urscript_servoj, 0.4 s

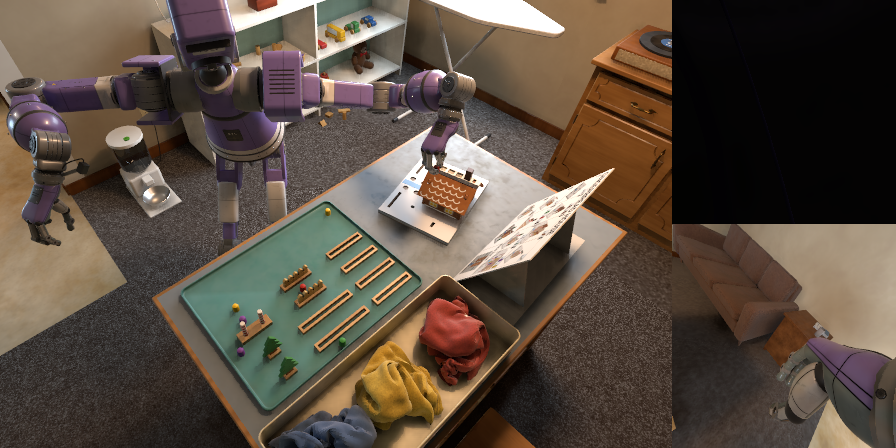R joints 138 86 -103 127 -119 79 -112, 458 -367 1002, 0 0 -100, 90 -43 0, 34, tips 15 22 125, 24 71 126, 6 71 125, -10 40 66. L joints -18 59 86 90 96 -102 -76, 240 611 1012, 12 24 -96, -71 70 8, 10, tips 15 -32 124, 24 -58 125, 6 -57 125, -10 -43 56. Torso joints 400. Base. Camera 1143 317 1816, -65 1 -76, 1 100 -1
servoj([2.4033, 1.5028, -1.7916, 2.2118, -2.0768, 1.3834, -1.9553]) # right
rq_move(166) # right
set_thumb([0.015, 0.022, 0.125]) # right
set_index([0.024, 0.071, 0.126]) # right
set_middle([0.006, 0.071, 0.125]) # right
set_ring([-0.010, 0.040, 0.066]) # right
servoj([-0.3144, 1.0242, 1.5083, 1.5741, 1.6779, -1.7889, -1.3237]) # left
rq_move(228) # left
set_thumb([0.015, -0.032, 0.124]) # left
set_index([0.024, -0.058, 0.125]) # left
set_middle([0.006, -0.057, 0.125]) # left
set_ring([-0.010, -0.043, 0.056]) # left
set_torso([0.400])
set_base([0.000, 0.000, 0.0000])

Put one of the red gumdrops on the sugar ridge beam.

servoj([2.4074, 1.5027, -1.7881, 2.2120, -2.0733, 1.3880, -1.9575]) # right
rq_move(165) # right
servoj([-0.3930, 1.1215, 1.5697, 1.2261, 1.6327, -1.7910, -1.5793]) # left
rq_move(255) # left
set_thumb([0.016, -0.041, 0.121]) # left
set_index([0.023, -0.053, 0.124]) # left
set_middle([0.006, -0.053, 0.123]) # left
set_ring([-0.010, -0.042, 0.056]) # left
set_torso([0.399])
set_base([0.000, 0.000, 0.0005])
